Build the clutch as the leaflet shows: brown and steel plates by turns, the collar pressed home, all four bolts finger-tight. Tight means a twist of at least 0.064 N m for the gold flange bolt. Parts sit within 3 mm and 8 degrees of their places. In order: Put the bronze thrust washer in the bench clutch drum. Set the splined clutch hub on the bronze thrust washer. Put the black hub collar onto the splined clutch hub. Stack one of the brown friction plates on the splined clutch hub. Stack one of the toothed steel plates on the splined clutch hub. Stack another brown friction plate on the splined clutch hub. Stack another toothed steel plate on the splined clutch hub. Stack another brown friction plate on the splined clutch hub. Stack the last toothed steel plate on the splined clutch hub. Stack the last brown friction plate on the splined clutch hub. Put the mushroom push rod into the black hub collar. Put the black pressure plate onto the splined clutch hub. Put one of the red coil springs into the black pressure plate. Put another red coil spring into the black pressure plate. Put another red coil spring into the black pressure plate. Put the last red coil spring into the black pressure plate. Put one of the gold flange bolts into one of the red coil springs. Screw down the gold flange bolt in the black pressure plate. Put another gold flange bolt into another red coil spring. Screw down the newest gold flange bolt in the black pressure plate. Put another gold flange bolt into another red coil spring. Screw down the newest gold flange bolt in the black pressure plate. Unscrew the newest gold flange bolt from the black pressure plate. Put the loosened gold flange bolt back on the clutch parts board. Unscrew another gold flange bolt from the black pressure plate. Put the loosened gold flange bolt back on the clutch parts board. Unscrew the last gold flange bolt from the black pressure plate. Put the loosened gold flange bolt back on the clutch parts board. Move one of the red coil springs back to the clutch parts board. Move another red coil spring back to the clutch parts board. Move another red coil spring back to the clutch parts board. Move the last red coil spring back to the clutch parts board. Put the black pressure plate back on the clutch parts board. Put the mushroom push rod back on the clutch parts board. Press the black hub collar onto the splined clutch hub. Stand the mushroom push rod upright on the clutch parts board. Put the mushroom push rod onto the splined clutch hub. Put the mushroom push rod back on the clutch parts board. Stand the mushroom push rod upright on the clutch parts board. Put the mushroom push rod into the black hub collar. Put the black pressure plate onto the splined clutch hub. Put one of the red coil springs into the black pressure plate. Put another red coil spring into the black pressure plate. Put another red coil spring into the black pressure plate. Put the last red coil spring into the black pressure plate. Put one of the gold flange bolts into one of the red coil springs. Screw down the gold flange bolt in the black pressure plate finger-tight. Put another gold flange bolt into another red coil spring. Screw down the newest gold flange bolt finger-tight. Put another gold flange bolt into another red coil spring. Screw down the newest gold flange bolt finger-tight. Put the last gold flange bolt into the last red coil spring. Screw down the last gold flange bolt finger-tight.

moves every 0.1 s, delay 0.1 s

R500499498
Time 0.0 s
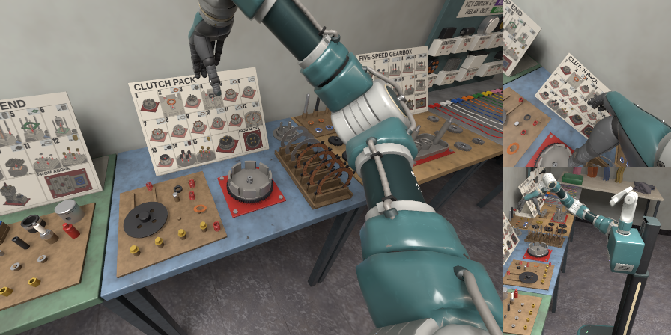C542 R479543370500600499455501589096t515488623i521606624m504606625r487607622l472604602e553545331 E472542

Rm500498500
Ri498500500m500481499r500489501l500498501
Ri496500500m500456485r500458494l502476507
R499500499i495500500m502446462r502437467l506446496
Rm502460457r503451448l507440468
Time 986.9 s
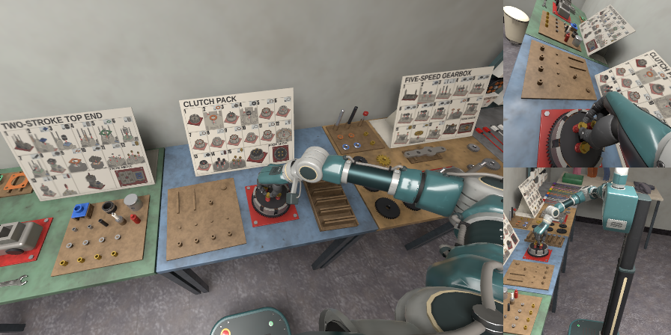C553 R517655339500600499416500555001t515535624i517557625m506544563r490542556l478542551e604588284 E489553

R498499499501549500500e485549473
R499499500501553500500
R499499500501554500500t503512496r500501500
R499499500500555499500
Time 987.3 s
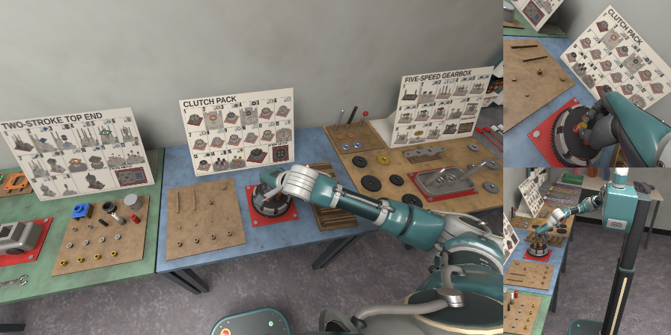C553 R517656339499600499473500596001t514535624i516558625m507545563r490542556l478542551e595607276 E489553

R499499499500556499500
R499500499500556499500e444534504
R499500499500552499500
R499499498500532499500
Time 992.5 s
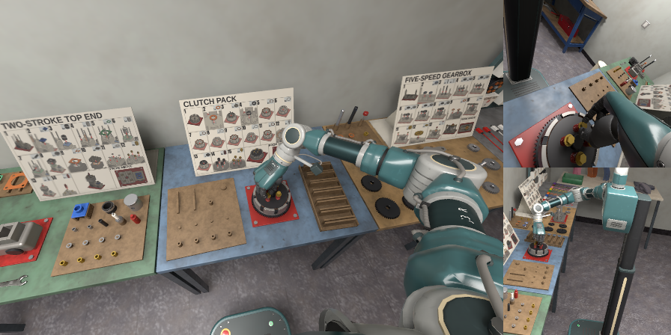C553 R517655339501600500411500455000t515535624i516557625m506544569r490540561l479540555e592584300 E489553

R499500500501543500500m500500497r500501497l500501498
R499500500500539500500
R499500499500537501500m500500497l500501498e513501485
R498500498501536501500e510513481
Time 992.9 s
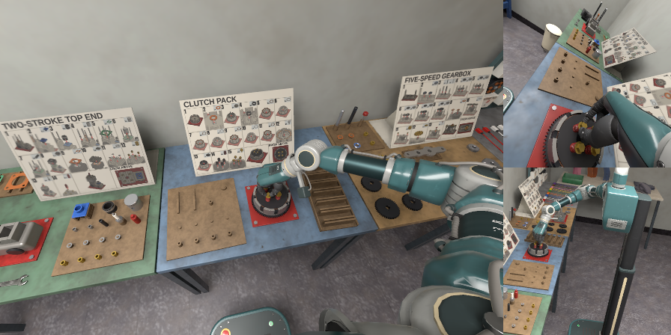C553 R517656339501600499402501520001t515535624i516557625m506544565r490541557l479540552e602580292 E489553

R498500499501537500500m500501498r500501499l500501499e504526478
R498500499500541500500e497539474
R498500499501545500500e489549472
R499500500501550500500t503512496r499502499
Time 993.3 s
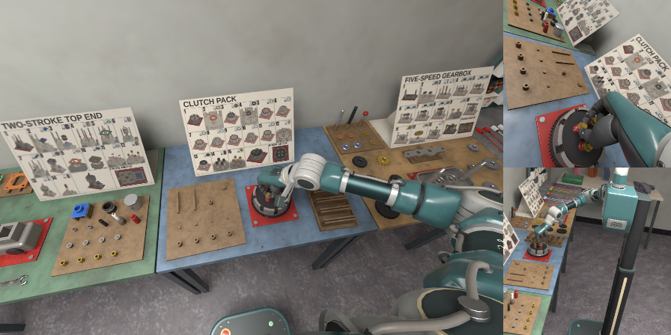C553 R517656339500600499427501569001t514535624i516557625m506545563r490541556l478541551e604590283 E489553

R500499500501554500500
R499499500501556500500
R499500500500556499500
R499500499500556499500
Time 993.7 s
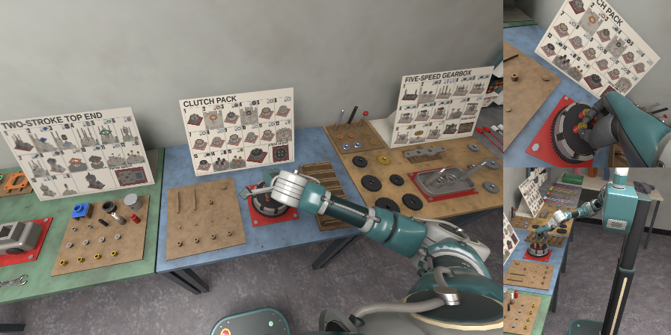C553 R517655339499600500496500600001t514535624i516557625m506545563r490543556l478542551e592610276 E489553

R499500499500556499500
R499499498500540499500
R498499498499518499500
hold
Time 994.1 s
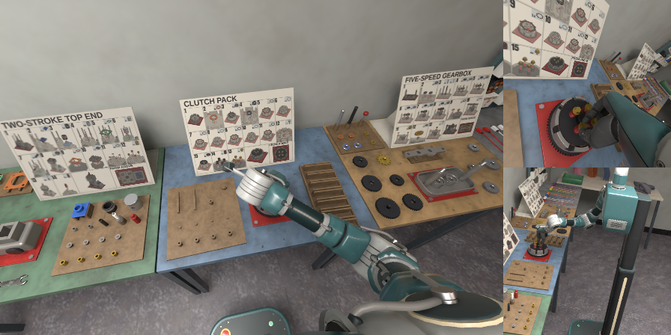C553 R518655339499600501566500575001t514535624i516557625m506545563r490543556l478542551e570624277 E489553

hold
R500499498500497499500t503508498i501493498e505496503
R500499498500491499500t500502500i500498500e513493501
R500499498500474499500t500499500i500501500
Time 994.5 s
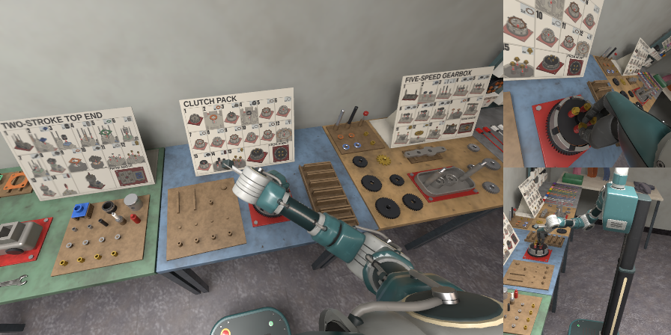C553 R518655339500600500564500576002t515535624i516558626m506545563r490543556l478542551e572622277 E489553

R500499499499456499500t500499500i500501500
R500499498499447500500t500498499i500502499e555466498
R500499498499446500500t500498500i500502500
R499499498499446500500t499496500i499505500m500500502r500499502l500499501
